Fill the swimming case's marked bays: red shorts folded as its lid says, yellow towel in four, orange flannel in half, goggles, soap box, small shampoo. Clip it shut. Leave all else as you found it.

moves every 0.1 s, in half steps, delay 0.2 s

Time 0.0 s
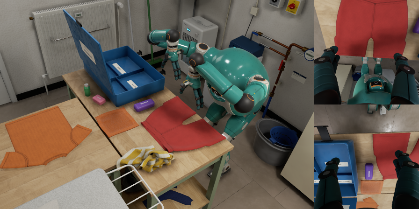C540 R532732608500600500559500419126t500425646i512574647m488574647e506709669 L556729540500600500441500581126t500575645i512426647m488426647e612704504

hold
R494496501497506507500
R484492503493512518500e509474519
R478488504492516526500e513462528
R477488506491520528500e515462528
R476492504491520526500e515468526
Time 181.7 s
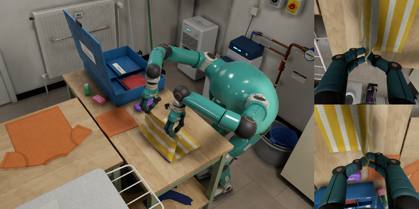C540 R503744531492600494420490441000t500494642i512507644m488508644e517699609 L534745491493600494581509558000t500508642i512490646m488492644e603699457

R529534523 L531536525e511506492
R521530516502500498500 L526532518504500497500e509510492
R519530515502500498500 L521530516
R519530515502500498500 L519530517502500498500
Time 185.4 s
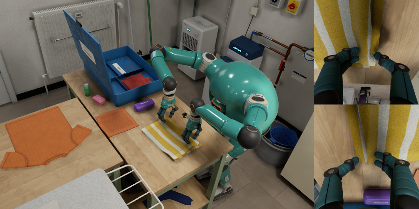C540 R530773551500600500419500441040t500471646i512528647m488528647e511709623 L561774511500600499581501559040t500529646i512472647m488472646e606708453

R512500508i500503500m500503500 L510498510
R511500506 L510498508
R509500503i500501500 L507498505
hold
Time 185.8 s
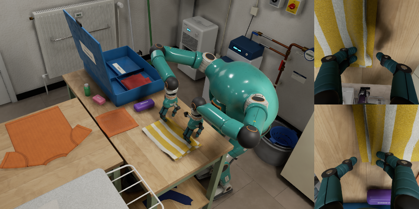C540 R532773553500600500419500441047t500467646i512532647m488531647e511709624 L563774513500600499581500559047t500533646i512469647m488468646e606708453

hold
hold
R495500497 L496490499
R493498493 L493480497
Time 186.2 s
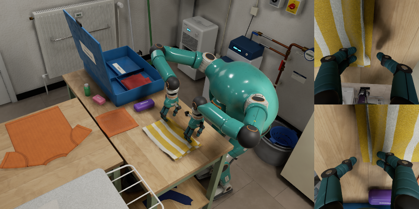C540 R532773553500600500419500441047t500467646i512532647m488532647e511709624 L563773513500600499581500559048t500533646i512468647m488468646e606708453

R492498491 L493476497
R492498491 L493476495
R492498491e503494491 L491476496
R492498491 L489476496500498500500
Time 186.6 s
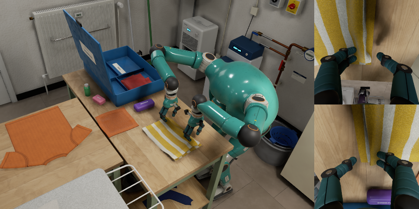C540 R531773551500600500419500441047t500467646i512532647m488532647e511709623 L562769513500600499581500559048t500533646i512468647m488468646e606706453

R495502495 L477478486500488500500
R496506499 L465480476500476500500
R498506500 L460480471500470500500e499488504
R500504498 L460478469500468500500
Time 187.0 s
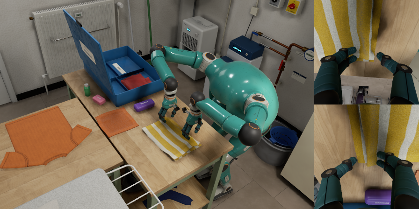C540 R530773550500600500419500441047t500467646i512532647m488532647e511709622 L557764510500600500575500566048t500533646i512468647m488468646e606705454

R502506500 L457476467500468500500
R500506500 L460480469500472500500
R500504500 L474488482498482500500
hold
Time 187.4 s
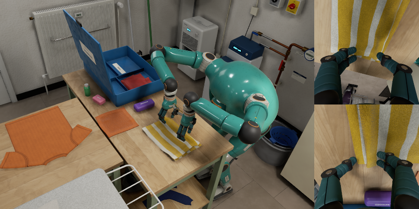C540 R530774550500600500419500441047t500467646i512532647m488532647e511709622 L548759503501600500558499581048t500533646i512468647m488468646e605703455

L500498500
L500498500500500502500
L500500500
hold
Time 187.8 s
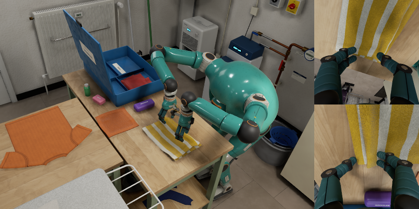C540 R530774550500600500419500441047t500467646i512532647m488532647e511709622 L547759502500600500556500583048t500533646i512468647m488468646e605703455

Rt500501500i500499500m500499500
R498500498t500505499i500496499m500496499
R495502497t500503500i500496500m500496500
R493502497t500505499i500496499m500495499
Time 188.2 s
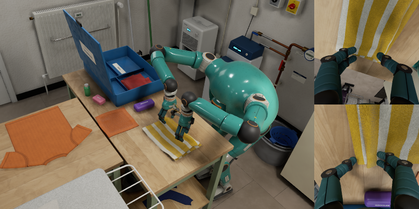C540 R529774550500600500419500441043t500470645i512530646m488530647e511709622 L547759502500600500556501583048t500533646i512468647m488468646e605703455

R495500497t500513497i500490498m500489498
R495500497t500501500i500499500m500499500
R495500495t500508498i500493499m500493499
R495500497t500499502i500499501m500499501
